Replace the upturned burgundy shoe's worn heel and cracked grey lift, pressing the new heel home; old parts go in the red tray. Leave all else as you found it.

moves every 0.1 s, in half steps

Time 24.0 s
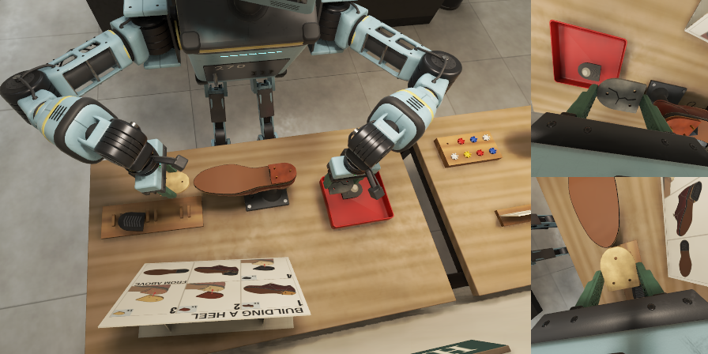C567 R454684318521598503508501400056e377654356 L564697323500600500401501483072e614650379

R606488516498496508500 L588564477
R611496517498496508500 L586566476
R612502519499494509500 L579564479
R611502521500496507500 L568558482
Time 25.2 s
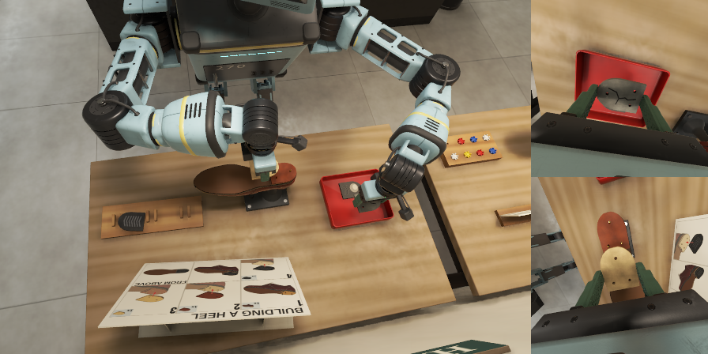C567 R508683329508600502516500401056e429644337 L588716317501600500401501483072e622661387

R500500500500500500500
hold
R502502501 L500502500
R519510504 L498518499
R538520506 L495540497
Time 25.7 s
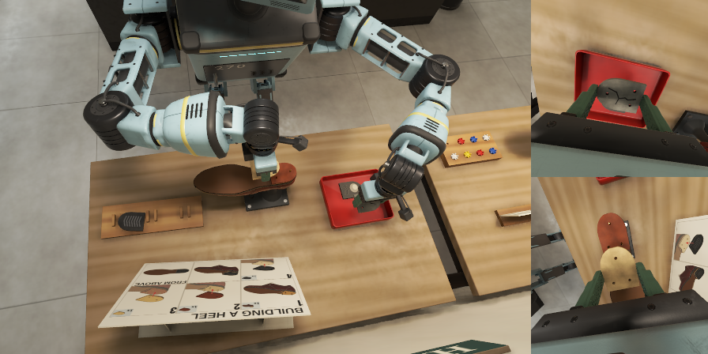C567 R510684329508600502516500401056e430645337 L588717317501600500401501483072e622661387

R557528510 L496560495
R562532513 L498568496
R545532510 L498562499
R522530506 L498552499e497516498
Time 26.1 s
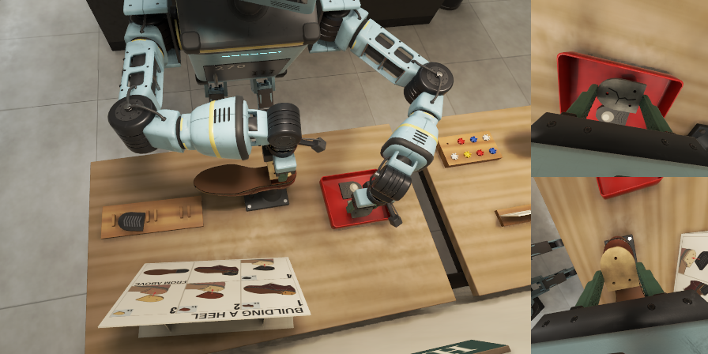C567 R521691332507600502516501401056e441647337 L587730316501600500401501483072e621667385

R506518501 L498540499
R502506501 L500526500
L502514501
hold
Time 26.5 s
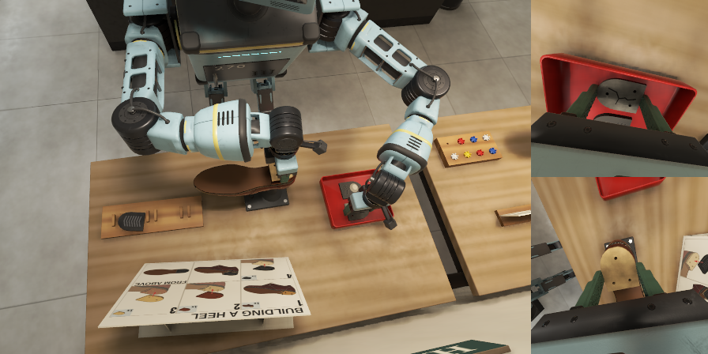C567 R522693332508600502516500401056e441649337 L587737316501600500401501483072e620669385

hold
hold
R501504498
R502508497
R501512498
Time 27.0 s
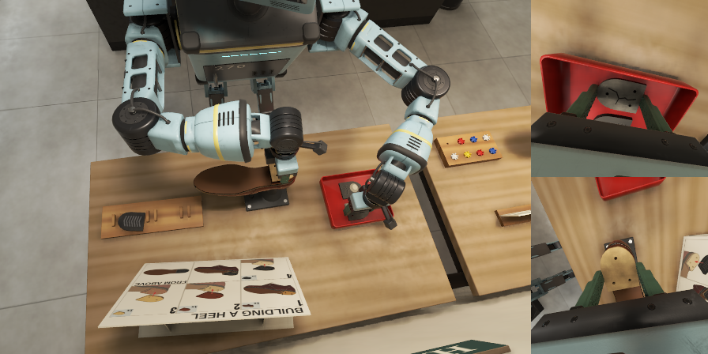C567 R522694332508600502516500401056e441649337 L587737316501600500401501483072e620669385

R500514500
R497514501
R497514501
hold
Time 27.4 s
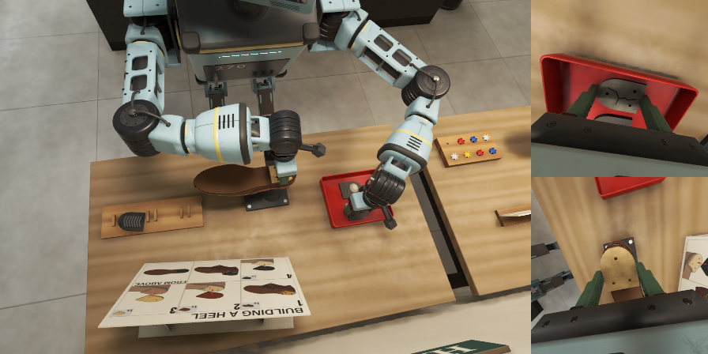C567 R522696332508600501516500401056e441651336 L587737316501600500401501483072e620669385

hold
hold
R500506500501500503520 L498500499500500500518
hold
